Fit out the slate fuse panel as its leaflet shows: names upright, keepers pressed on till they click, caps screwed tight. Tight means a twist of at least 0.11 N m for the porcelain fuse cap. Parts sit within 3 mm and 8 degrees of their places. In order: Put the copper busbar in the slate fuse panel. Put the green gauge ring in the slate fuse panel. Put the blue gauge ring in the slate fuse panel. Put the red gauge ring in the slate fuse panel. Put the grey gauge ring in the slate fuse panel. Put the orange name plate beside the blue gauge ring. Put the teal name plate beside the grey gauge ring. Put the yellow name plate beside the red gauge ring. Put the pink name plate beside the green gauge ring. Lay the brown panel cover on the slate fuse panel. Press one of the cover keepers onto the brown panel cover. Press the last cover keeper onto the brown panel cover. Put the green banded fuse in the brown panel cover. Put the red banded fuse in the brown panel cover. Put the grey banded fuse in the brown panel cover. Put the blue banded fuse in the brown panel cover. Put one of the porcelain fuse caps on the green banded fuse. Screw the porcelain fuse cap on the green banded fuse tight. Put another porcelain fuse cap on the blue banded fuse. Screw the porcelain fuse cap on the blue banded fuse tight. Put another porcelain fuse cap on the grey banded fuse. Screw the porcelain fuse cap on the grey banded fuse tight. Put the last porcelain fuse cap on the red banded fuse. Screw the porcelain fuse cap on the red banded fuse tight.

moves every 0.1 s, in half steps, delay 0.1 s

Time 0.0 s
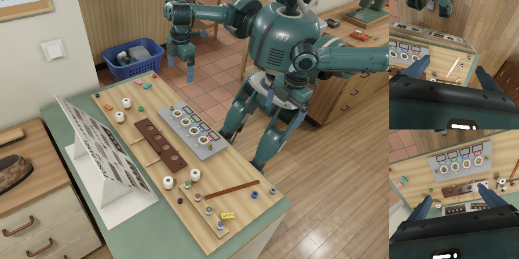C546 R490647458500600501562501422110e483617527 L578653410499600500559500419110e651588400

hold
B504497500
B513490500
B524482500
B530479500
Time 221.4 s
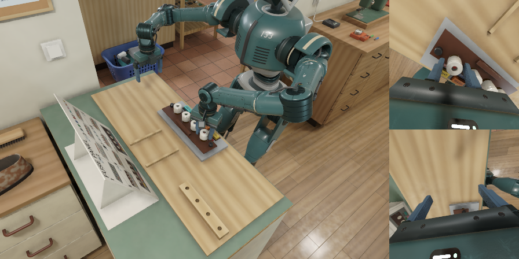C546 R453688506499600500572500570110e470646579 L515704433500600501412500548042e574621390

hold
hold
hold
L501500498498506499494
L500502500498532499500
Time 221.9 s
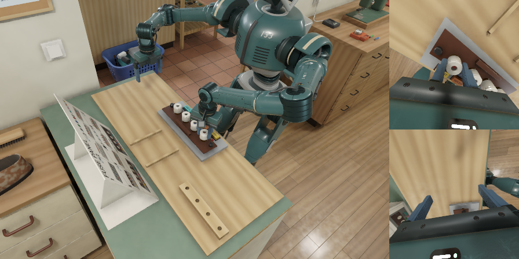C546 R453688506499600500572501570110e470646579 L515704433500600501413500549035e573621390

L500502500500562500500
L500502500500590500500
L501502498500606500500
L501502498500612500500e499496502
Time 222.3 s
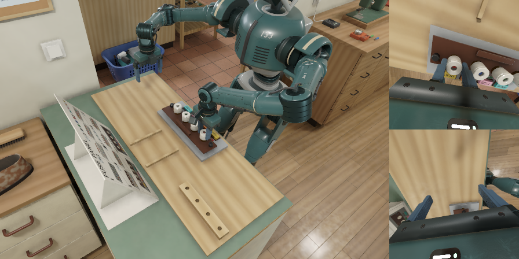C546 R453688506499600500572501570110e470646579 L516704434501600501454500589035e574622390

L501502498500614500500
L501502498500614500500
L501502498500614500500
L501502498500614500500
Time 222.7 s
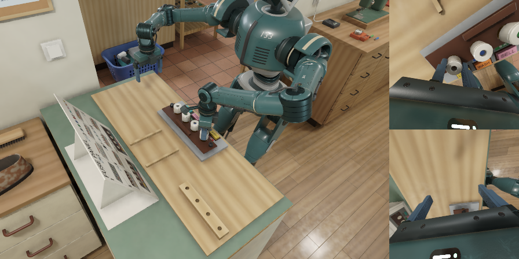C546 R453688506499600500572501570110e470647579 L517704434501600500534500594035e573622390

L499502497500612500500e500496500
L499500497500612500500
L501500498500614500500
L499500497500616500500
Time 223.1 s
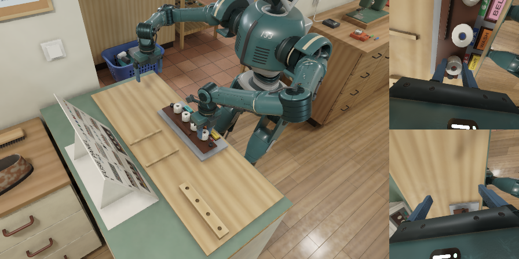C546 R453688506499600500572501570110e470647579 L518704434500600499592500540035e573622390

L499500497500614500500
L499500497499614502500e500500500
L499500497499614502500
L499500497500616500500
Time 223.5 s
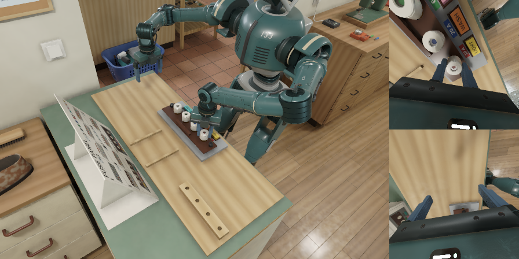C546 R453688506499600500572501570110e470646579 L519704432499600499592500461035e573622390

L499500497500614500500e499494502
L499500497500614500500
L499502497499614502500
L499502497499614502500
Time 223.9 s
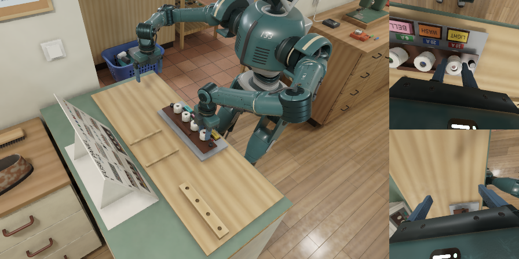C546 R453688506499600500572500570110e470647578 L518704431499600500535500406035e573622390

L502502497500614500500
L501502496498604499500
L501502498500584500500e500498500
L499502497500552500500
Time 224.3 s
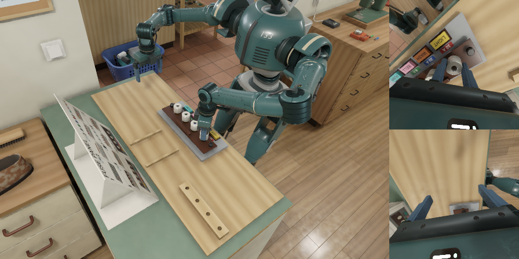C546 R453688506499600500572501570110e470647579 L517704431499600501465500406036e574623390

L499502497500522500504
hold
hold
hold
hold
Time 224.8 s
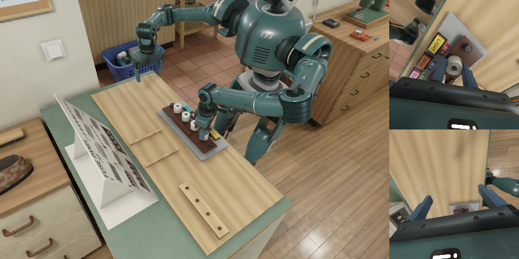C546 R453688506499600500572501570110e470646579 L516704431499600501456501410036e574622390

L499500497498500499514
L499500497498500499510
L500500500500500500500
hold
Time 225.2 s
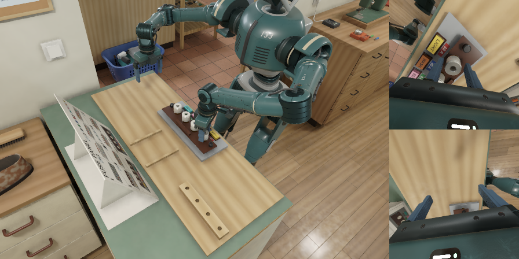C546 R453688506499600500572500570110e470646578 L516704430499600501456500410046e573622390

L502490501
L502472501
L507458493500496500500
L519452479500490500500
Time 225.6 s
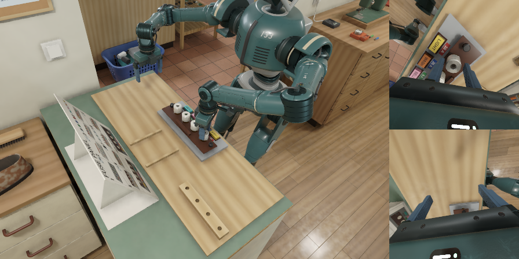C546 R453688506499600500572501570110e470646579 L517700430499600501457500410046e575620390

L537452460500470500500
L557454442500446500500
L568456428500428500500e602476475
L573460421500424500500e607482481
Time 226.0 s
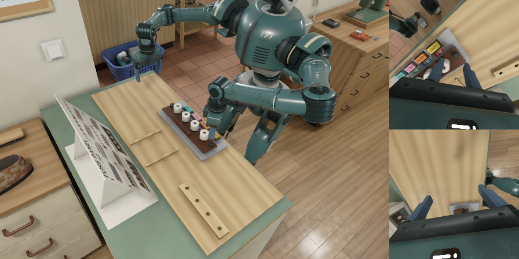C546 R453688506499600500572500570110e470647579 L528690419498600500490500401046e591615385

L573464421500424500540e611494486
L576466421501422498540e611500493
L575470425501426498540
L571472432499436497540
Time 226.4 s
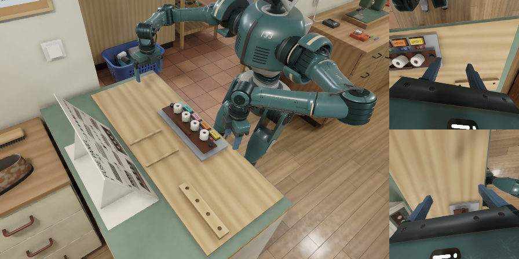C546 R453688506499600500572501570110e470647579 L544683403498600500543501410069e615615383

L557476445498458499540
L539482461498480499532
L523490477
L510496490
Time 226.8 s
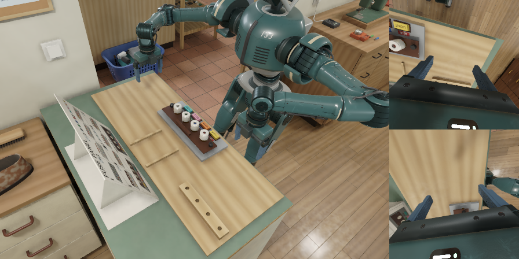C546 R453688506499600500572501570110e470647579 L554679394499600499560500420103e627617384

L501500496500500500500
hold
hold
hold
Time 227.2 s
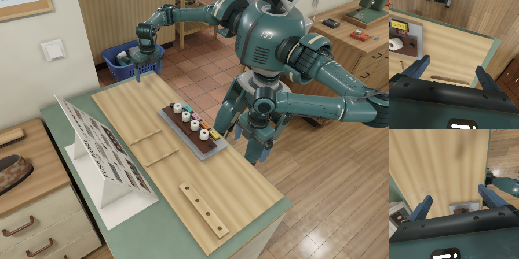C546 R453688506499600500572501570110e470647579 L554679394499600499561500420110e627618384

hold
hold
hold
hold
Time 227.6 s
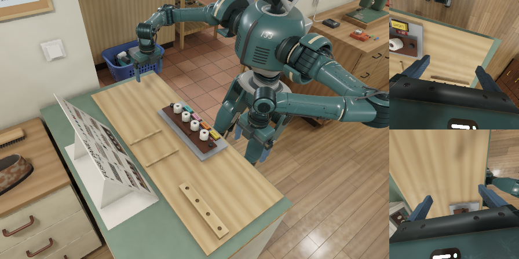C546 R453688506499600500572501570110e470647579 L554679394499600499560500420110e627618384

hold
hold
hold
hold
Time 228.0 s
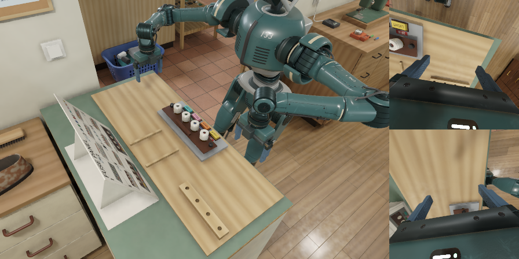C546 R453688506499600500572501570110e470647579 L554679394499600499560500420110e627618384

done
